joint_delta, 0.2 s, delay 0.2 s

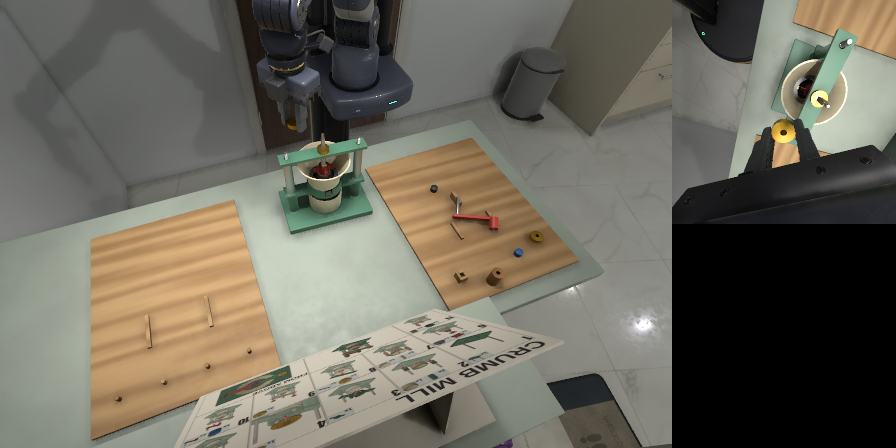R joints 39 31 65 0 84 -162, 445 -311 1086, 0 0 -100, 84 54 0, 29. Torso joints 495. Base. Camera 1036 -458 1582, -53 22 -82, 37 93 0

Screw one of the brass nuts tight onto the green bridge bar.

R503581385498530505471 B500500500
